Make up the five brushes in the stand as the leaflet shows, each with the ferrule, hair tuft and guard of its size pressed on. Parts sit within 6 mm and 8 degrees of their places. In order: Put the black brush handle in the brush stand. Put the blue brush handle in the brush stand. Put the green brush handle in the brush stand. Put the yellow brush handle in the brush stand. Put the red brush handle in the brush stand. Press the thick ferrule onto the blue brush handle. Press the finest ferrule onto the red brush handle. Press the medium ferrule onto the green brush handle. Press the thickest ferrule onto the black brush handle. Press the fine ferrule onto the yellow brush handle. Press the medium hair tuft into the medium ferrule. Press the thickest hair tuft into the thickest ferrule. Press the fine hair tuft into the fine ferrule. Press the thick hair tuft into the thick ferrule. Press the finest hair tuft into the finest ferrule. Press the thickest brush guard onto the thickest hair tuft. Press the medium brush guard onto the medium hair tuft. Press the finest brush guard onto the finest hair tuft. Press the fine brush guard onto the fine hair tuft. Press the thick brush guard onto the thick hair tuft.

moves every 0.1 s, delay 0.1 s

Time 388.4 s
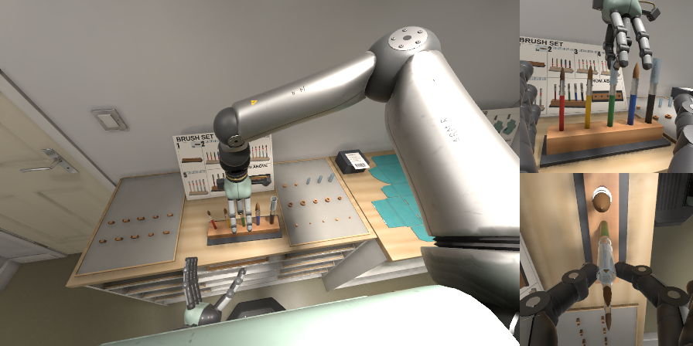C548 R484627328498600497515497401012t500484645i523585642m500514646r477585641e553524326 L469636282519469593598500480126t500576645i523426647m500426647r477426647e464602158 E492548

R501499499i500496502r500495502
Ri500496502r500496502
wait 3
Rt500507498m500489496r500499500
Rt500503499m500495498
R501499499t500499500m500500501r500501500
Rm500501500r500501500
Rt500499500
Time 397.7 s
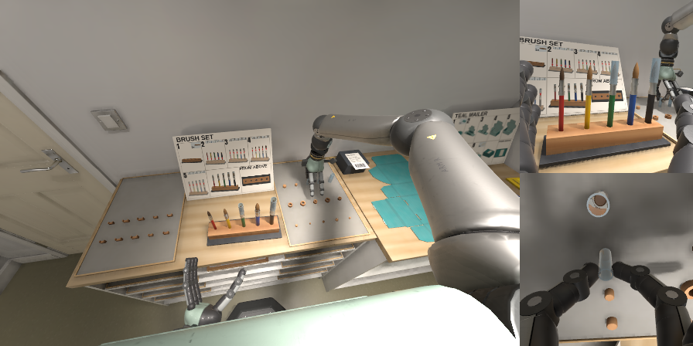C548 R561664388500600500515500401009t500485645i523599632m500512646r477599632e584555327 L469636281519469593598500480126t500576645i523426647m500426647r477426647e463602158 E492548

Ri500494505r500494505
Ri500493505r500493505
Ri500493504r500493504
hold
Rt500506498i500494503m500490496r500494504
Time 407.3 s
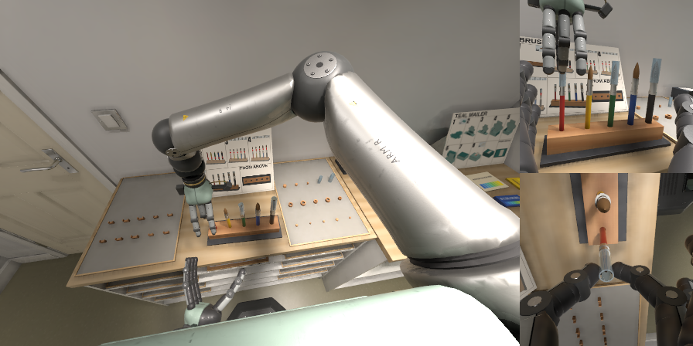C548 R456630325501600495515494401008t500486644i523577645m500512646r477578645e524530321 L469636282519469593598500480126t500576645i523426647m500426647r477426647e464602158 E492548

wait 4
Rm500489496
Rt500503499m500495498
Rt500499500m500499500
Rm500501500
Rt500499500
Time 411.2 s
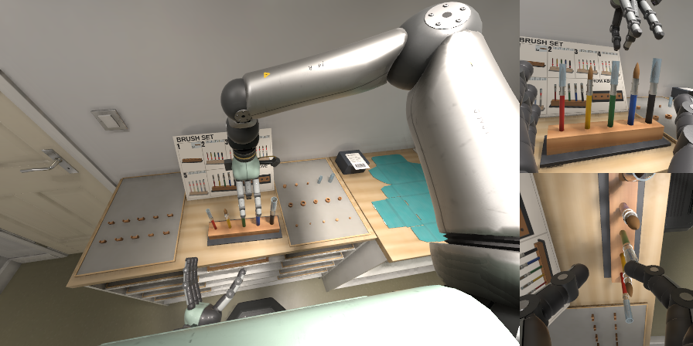C548 R493615338500600500515501401033t500474645i523602629m500525647r477600632e561518324 L469636282519469593598500480126t500576645i523426647m500426647r477426647e464602158 E492548

R544499522
R543498523e530498493
R541498522
R541499523
R541503523
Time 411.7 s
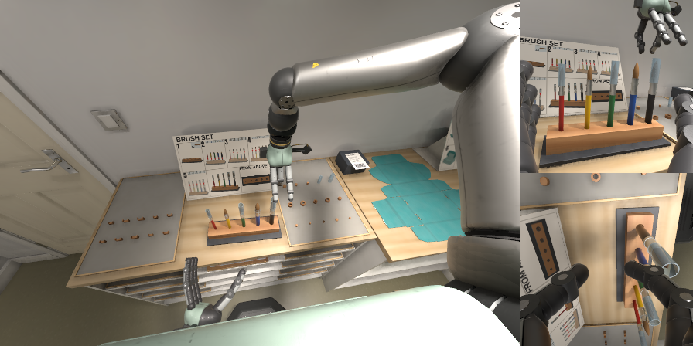C548 R517615351500600500515500401033t500474645i523602629m500525647r477600632e580518320 L469636282519469593598500480126t500576645i523426647m500426647r477426647e464602158 E492548

R541506523
R540509523
R540512523e515506496
R539515523
R539518523
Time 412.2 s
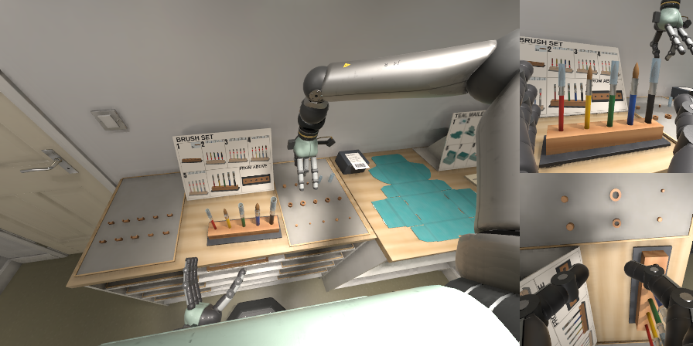C548 R539619364500600500515500401033t500474645i523602629m500525647r477600632e591521318 L469636282519469593598500480126t500576645i523426647m500426647r477426647e463602158 E492548

R539521524e512522502
R538523524
R536525523e506525505
R532526521
R529528519e500525506
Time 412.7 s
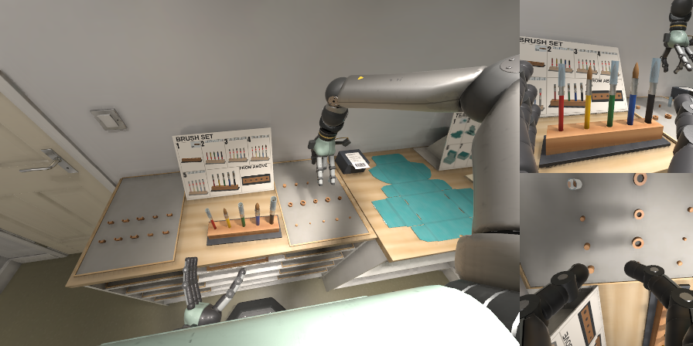C548 R560631378500600500515500401033t500474645i523602629m500525647r477600632e597531319 L469636282519469593598500480126t500576645i523426647m500426647r477426647e463601158 E492548

R525528517e499528507
R521534517
R518539518e486533510
R511537513
R505530507
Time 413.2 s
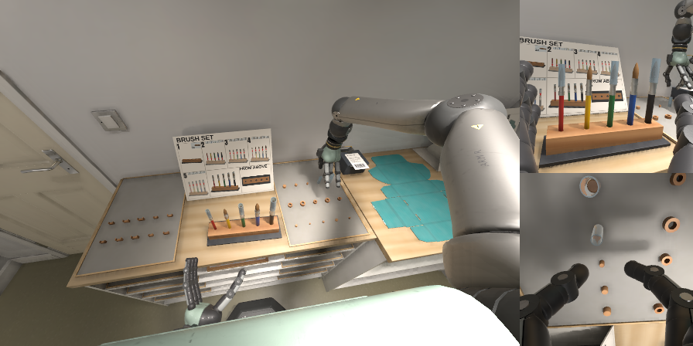C548 R574651388500600500515500401033t500474645i523602629m500525647r477600632e594548323 L469637282519469593598500480126t500576645i523426647m500426647r477426647e463602158 E492548

R502522502
R501515499
R500509498
R499506498
R498503499
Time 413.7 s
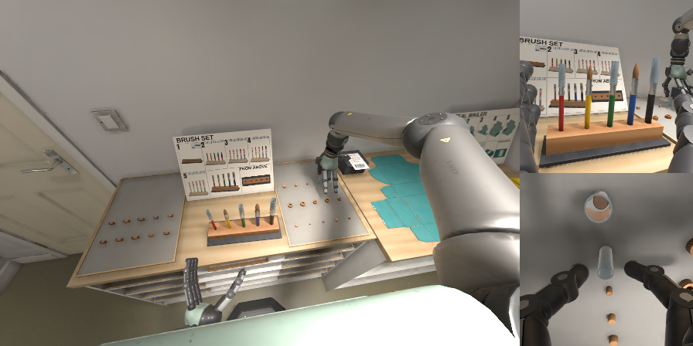C548 R576663390500600500515500401033t500474645i523602629m500525647r477600632e590556325 L469637281519469593598500480126t500576645i523426647m500426647r477426647e463602158 E492548

hold
hold
hold
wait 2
R498498499
hold
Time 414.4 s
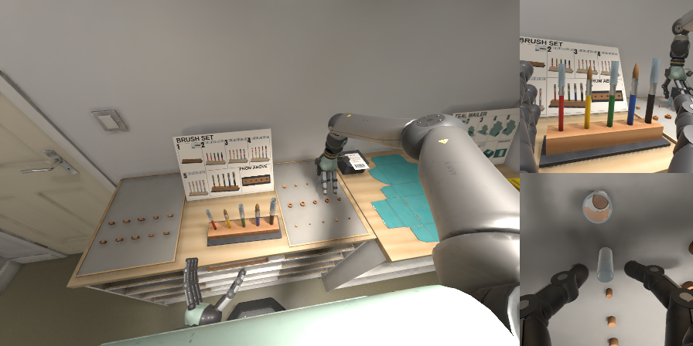C548 R576664390500600500515500401033t500474645i523602629m500525647r477600632e590557325 L469637281519469593598500480126t500576645i523426647m500426647r477426647e463602158 E492548

hold
R499499498
hold
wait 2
R499499500
R500500500
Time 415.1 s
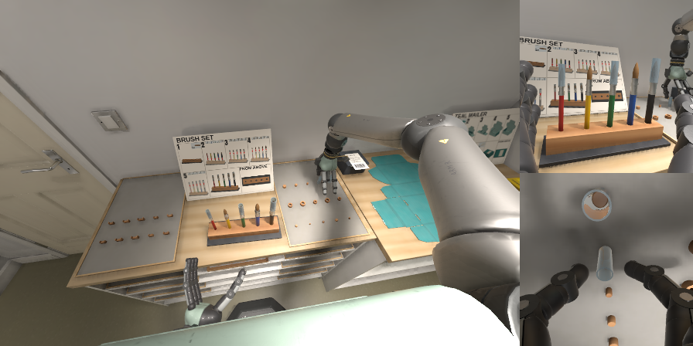C548 R575664390500600500515500401033t500474645i523602629m500525647r477600632e590557325 L469637281519469593598500480126t500576645i523426647m500426647r477426647e463602158 E492548

R500500500499500500500
hold
hold
hold
Rt500503500m500496500r500503497
Rt500504500m500495500
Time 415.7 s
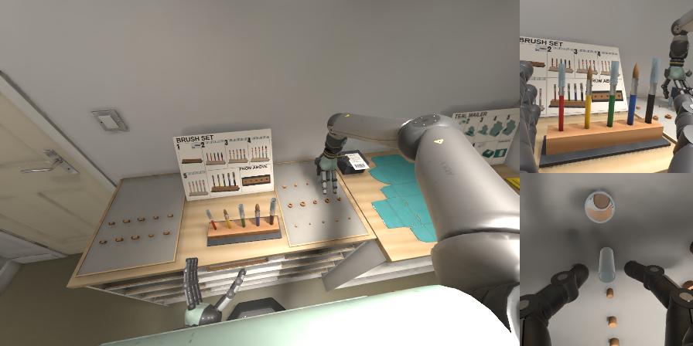C548 R576664390500600499515500401033t500474645i523602629m500525647r477600632e589557325 L469637281519469593598500480126t500576645i523426647m500426647r477426647e463602158 E492548

Rt500504500m500495500
Rt500504500m500495500
Rt500504500m500495500
Rt500504500m500495500
Rt500504500m500495500
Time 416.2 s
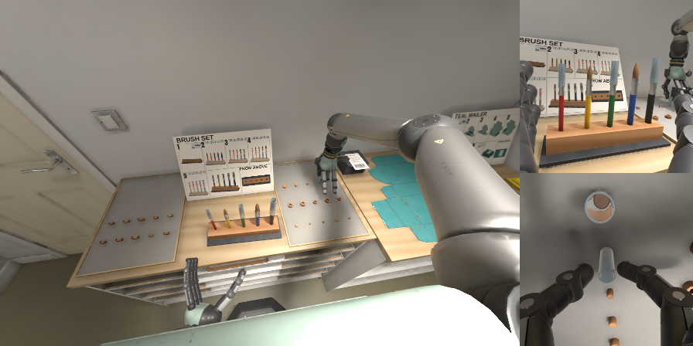C548 R576664390500600499515500401020t500479645i523602629m500517647r477599632e589557325 L469637281519469593598500480126t500576645i523426647m500426647r477426647e463602158 E492548

Rt500504500m500495500
Rt500504501m500495500
Rt500499500m500499499
Rt500502499i500499501m500494497r500503498
Rt500505497i500494505m500489495r500499500
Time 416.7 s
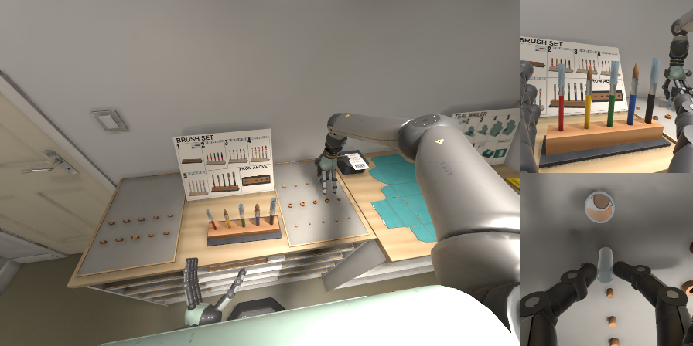C548 R576664390500600500515500401014t500482645i523602629m500514647r477599632e589557325 L469637281519469593598500480126t500576645i523426647m500426647r477426647e463602158 E492548

Rt500507497m500489496r500495504
Ri500494505r500494505
Rt500507498i500494505r500494505
Ri500493505r500493505
Ri500493505r500494504
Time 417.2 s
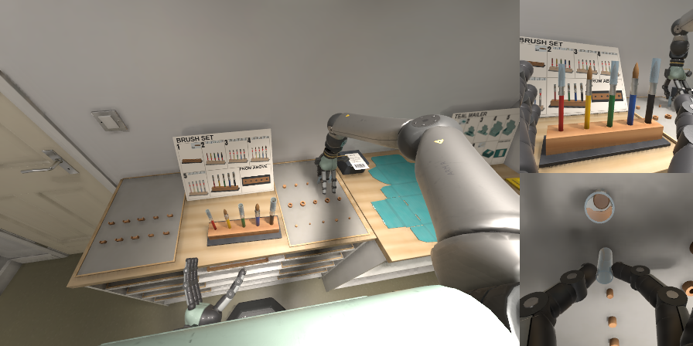C548 R576664390500600499515500401011t500483644i523595636m500512646r477594637e589557325 L469637281519469593598500480126t500576645i523426647m500426647r477426647e463602158 E492548

Ri500494504r500495503
Ri500494504r500495503
Rr500495503
Rr500495503
hold
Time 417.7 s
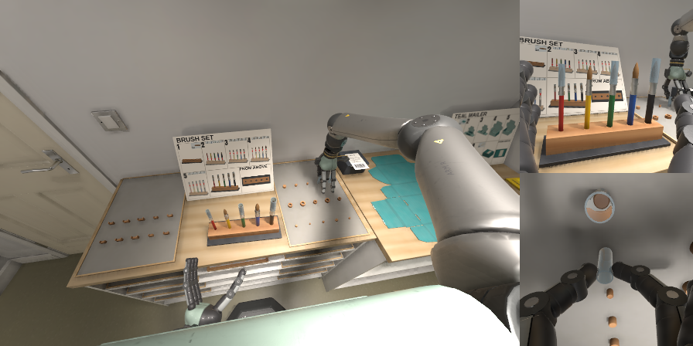C548 R576664390500600499515500401011t500483644i523586642m500512646r477586642e589557325 L469637281519469593598500480126t500576645i523426647m500426647r477426647e463602158 E492548

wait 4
R499498499
R499497499
R499494499
R500491499
R499487498
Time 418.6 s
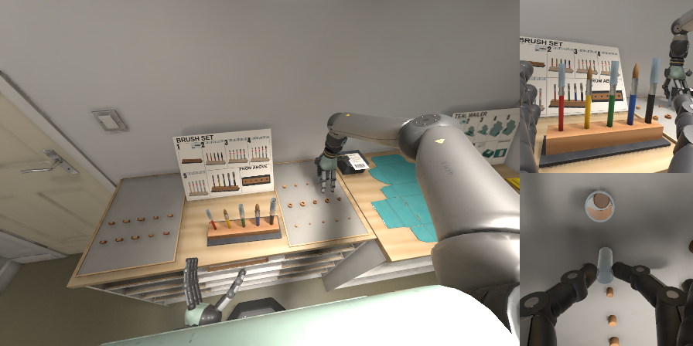C548 R576663390500600499515499401011t500483644i523585642m500512646r477583643e589557325 L469637281519469593598500480126t500576645i523426647m500426647r477426647e463602158 E492548

R497482497
R492474494
R486465490
R480459486
R475456483
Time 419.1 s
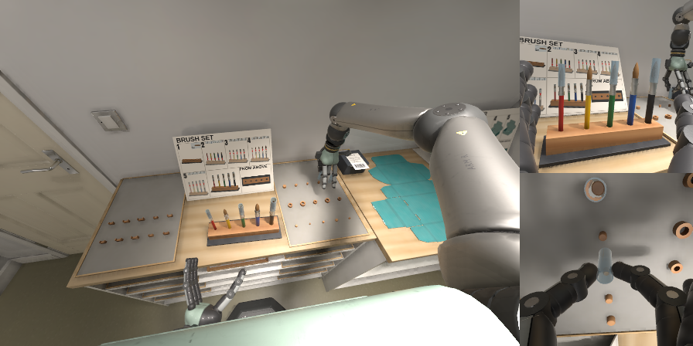C548 R572652388500600500515500401011t500483644i523585642m500512646r477583643e593549323 L469637281519469593598500480126t500576645i523426647m500426647r477426647e463602158 E492548

R472456481
R471459481
R471466482e495477497
R469470482
R467472481e489474498
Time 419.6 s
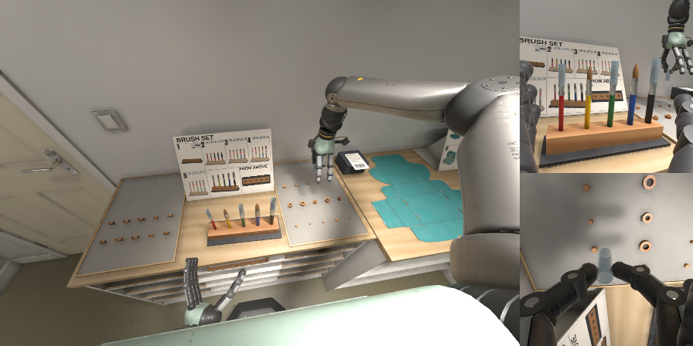C548 R558629379500600500515500401011t500483644i523585642m500512646r477583643e596536320 L469636282519469593598500480126t500576645i523426647m500426647r477426647e463602158 E492548

R465472480t500504499m500494498r500499500
R463475479t500502499i500503498m500497499r500501499e484477499
R462477479i500504497r500503498e482476499
R462478477500500499500i500505497r500505497
R462480475i500503498r500505497e482482499
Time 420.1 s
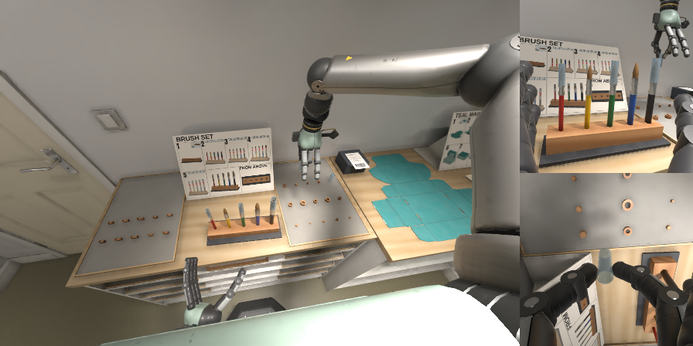C548 R539615369500600500515500401012t500483644i523587641m500513647r477584643e589522319 L469636282519469593598500480126t500576645i523426647m500426647r477426647e463602158 E492548

R461486474i500502498e479482498
R460490474i500503498m500495498
R461495473i500501499
R462498472t500503499i500499500
R462498470i500499500
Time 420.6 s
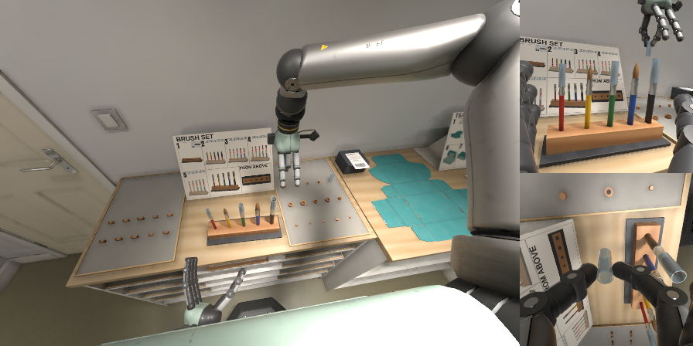C548 R518608355501600500515500401012t500483644i523592638m500513646r477588640e579515319 L469636282519469593598500480126t500576645i523426647m500426647r477426647e464601158 E492548

R462497468i500499500m500496499r500501499e478495503
R463497468
R464499468
R464500470i500501500r500501499
R463500472
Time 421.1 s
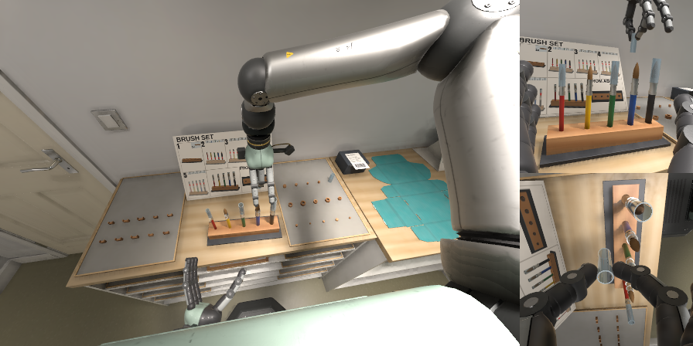C548 R498608339501600500515500401012t500483644i523589639m500513647r477589639e566514321 L469636282519469593598500480126t500576645i523426647m500426647r477426647e464602158 E492548

R463500477
R463501483e466500498
R461507488
R463513492
R475514495
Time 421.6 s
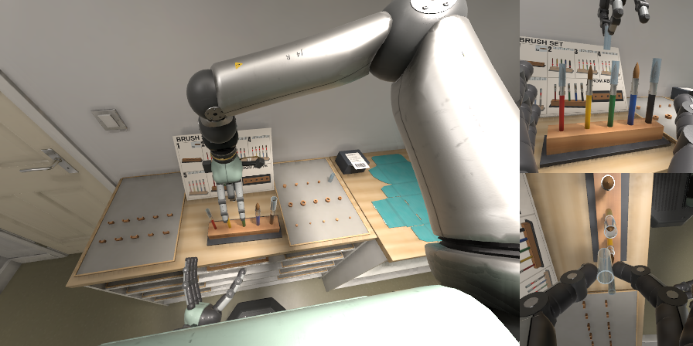C548 R477609328501600500515500401012t500483644i523590639m500513647r477590638e547515321 L469636282519469593598500480126t500576645i523426647m500426647r477426647e464602158 E492548

R489512497
R498508499
R501505499
R501503499500500501500
hold
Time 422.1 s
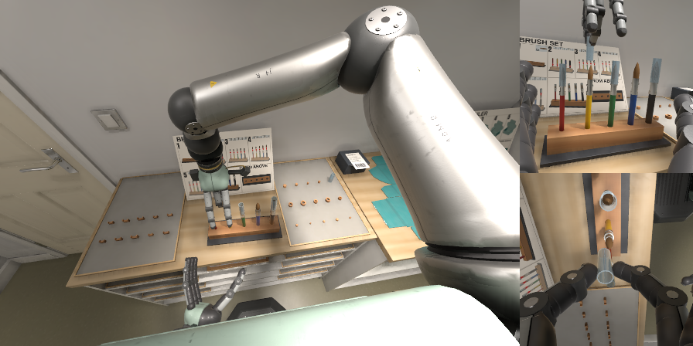C548 R470615327501600500515500401012t500483644i523590639m500513647r477590638e539519322 L469636282519469593598500480126t500576645i523426647m500426647r477426647e464601158 E492548

hold
hold
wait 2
R502500499
hold
hold
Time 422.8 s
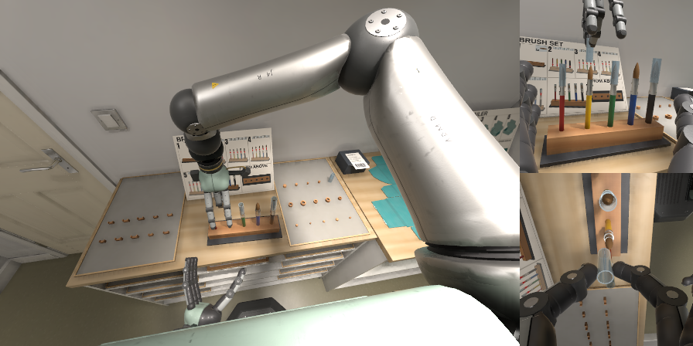C548 R470616327500600500515500401012t500483644i523590639m500513647r477590638e540519322 L469636282519469593598500480126t500576645i523426647m500426647r477426647e464602158 E492548

R501499499
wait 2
R501499498
R502500497499500501500
hold
R502501498499500501500
R502502497498500501500
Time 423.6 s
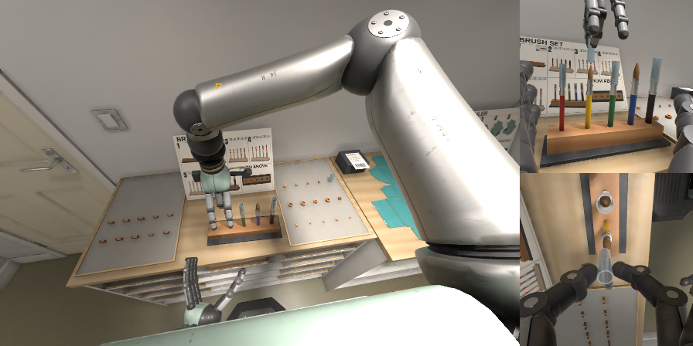C548 R471616326500600499515499401012t500483644i523590639m500513647r477590638e541520323 L469636282519469593598500480126t500576645i523426647m500426647r477426647e464601158 E492548

R502503497498500501500
R501504497
R501504498
R500504498
R500505499
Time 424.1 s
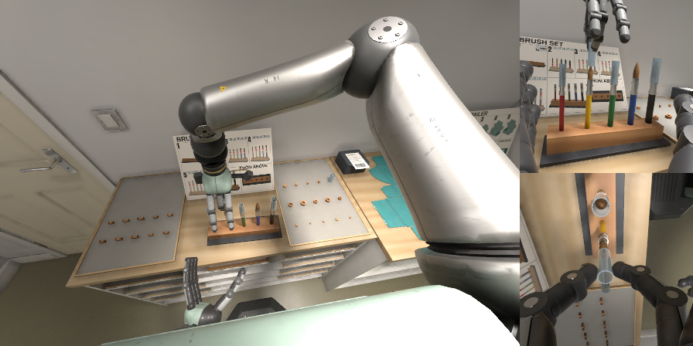C548 R471618326498600497515497401012t500483644i523590639m500513647r477590638e542521323 L469636282519469593598500480126t500576645i523426647m500426647r477426647e464601158 E492548

R500505499
R500504499
R500504499
R500505499
R501505499
